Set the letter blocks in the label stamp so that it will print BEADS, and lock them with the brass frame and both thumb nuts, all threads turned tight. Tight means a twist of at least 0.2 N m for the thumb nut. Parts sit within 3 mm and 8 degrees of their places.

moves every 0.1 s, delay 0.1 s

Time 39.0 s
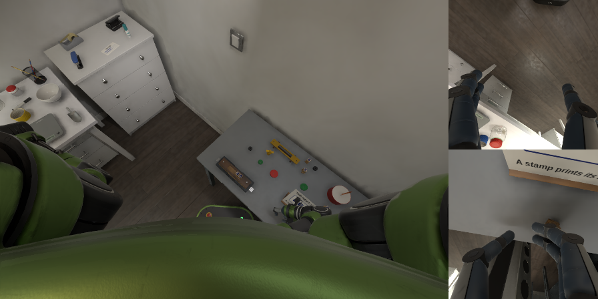C567 R577743256483598490582508443028t500477646i512522647m488522647e528649233 L324693303500600500492500400126t500575645i512426647m488426647e400635278

R520494477487551496500
R518502477489546497500
R513510482493533498500
R508514488496519499500
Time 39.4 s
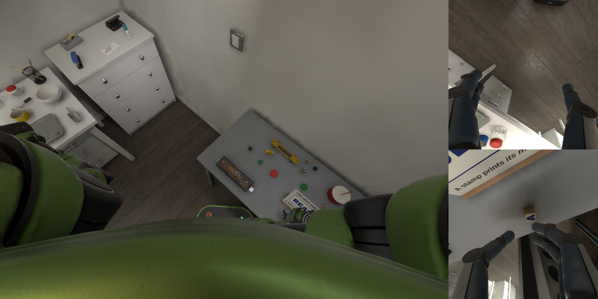C567 R583740249480597485539494408028t500477646i512522647m488522647e524648241 L324693303500600500492500400126t500575645i512426647m488426647e401635278

R504512494
R503508497
hold
hold
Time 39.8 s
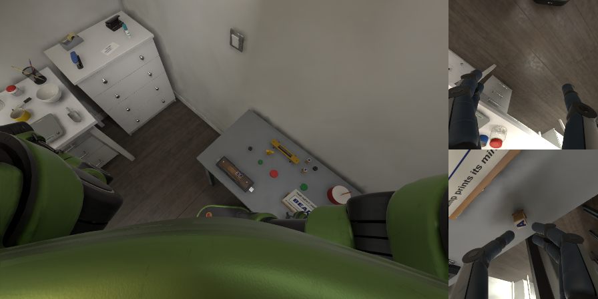C567 R585744247478597485523490403028t500477646i512522647m488522647e526648244 L324693303500600500492500400126t500575645i512426647m488426647e400635278

hold
R500501499500501500500
R500504499500502500500
R500509500500503500500
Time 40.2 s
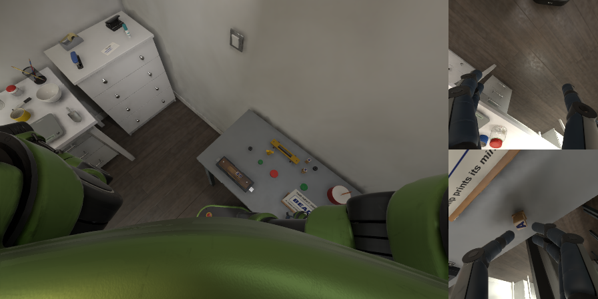C567 R585744247479597485523490403028t500477646i512522647m488522647e526648244 L324693303500600500492500400126t500575645i512426647m488426647e400635278

R501514501500504500500
R500516501500504500500
R501515501
R500511500
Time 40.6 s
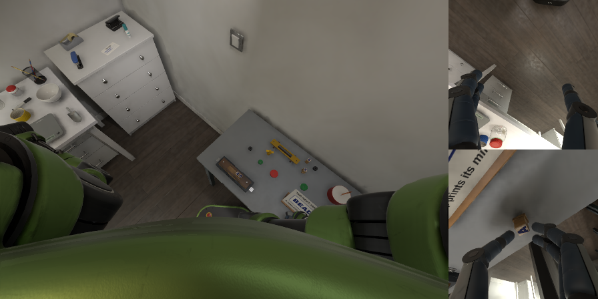C567 R585748247478597486519490402028t500477646i512522647m488522647e527649244 L324693303500600500492500400126t500575645i512426647m488426647e400635278

hold
R501503499
hold
hold
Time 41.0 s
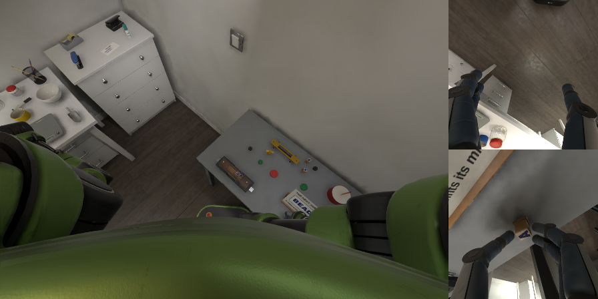C567 R585751247478597486518490402028t500477646i512522647m488522647e528649244 L324693303500600500492500400126t500575645i512426647m488426647e400635278

hold
Rt500505500i500495500m500495500
hold
Rt500505500i500495500m500495500
Rt500505500i500495500m500495500
Rt500505500i500495500m500495500
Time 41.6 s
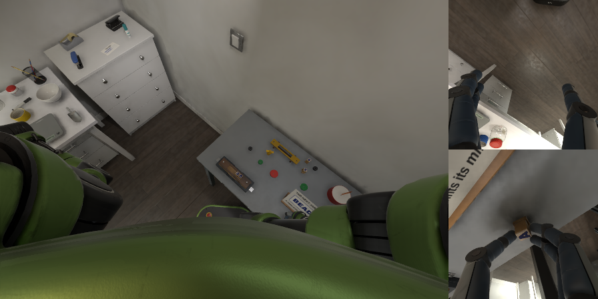C567 R585751247478597486518490402019t500482646i512518647m488518647e528649244 L324693303500600500492500400126t500575645i512426647m488426647e400635278

Rt500505500i500495500m500495500
Rt500500499i500500499m500495500
Rt500499499i500500499m500495500
Rm500495500
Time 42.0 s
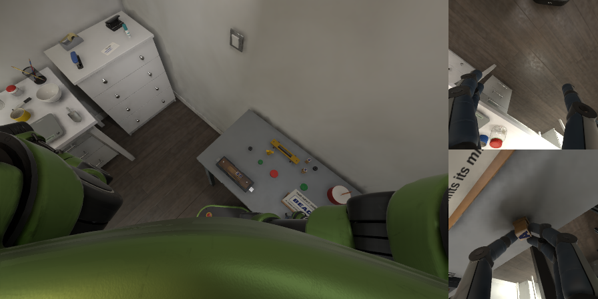C567 R585751247478597486518490402013t500484646i512516647m488512647e528649244 L324693303500600500492500400126t500575645i512426647m488426647e400635278

Rm500494500
Rm500499500
Rt500504499i500497499m500498499
Rt500506498i500496499m500498498
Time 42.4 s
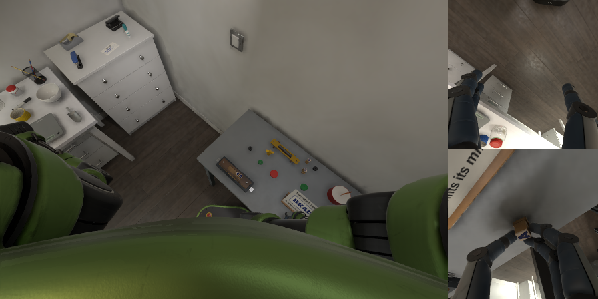C567 R585751247478597486518490402012t500483645i512517647m488507647e528649244 L324693303500600500492500400126t500575645i512426647m488426647e400635278

R501499499
R501497499i500495499m500498499
R500491500t500503499i500494498
R500484500
